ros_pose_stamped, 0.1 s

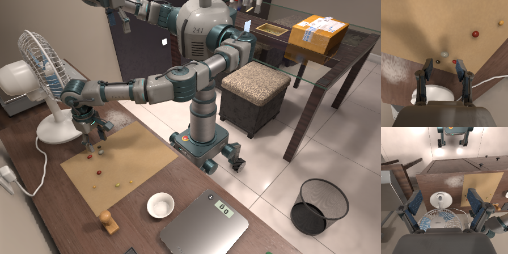R 361 -128 340, 0 0 -100, 0 100 0, 96. L 650 79 66, 0 0 -100, 94 34 0, 53. Base. Camera 784 730 698, -49 -53 -70, -73 68 -1
right_pose: {position: {x: 0.3614, y: -0.1280, z: 0.3400}, orientation: {x: 0.000, y: -1.000, z: 0.000, w: 0.001}}
right_gripper: {position: 0.0960}
left_pose: {position: {x: 0.6498, y: 0.0788, z: 0.0665}, orientation: {x: -0.573, y: -0.820, z: 0.001, w: 0.001}}
left_gripper: {position: 0.0530}
base: {forward: 0.0000, left: 0.0000, turn_left: 0.000}

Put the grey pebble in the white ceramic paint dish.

right_pose: {position: {x: 0.3616, y: -0.1280, z: 0.3399}, orientation: {x: 0.000, y: -1.000, z: 0.001, w: 0.001}}
left_pose: {position: {x: 0.6492, y: 0.0813, z: 0.0659}, orientation: {x: -0.573, y: -0.820, z: 0.001, w: 0.001}}
base: {forward: -0.0001, left: -0.0002, turn_left: 0.000}
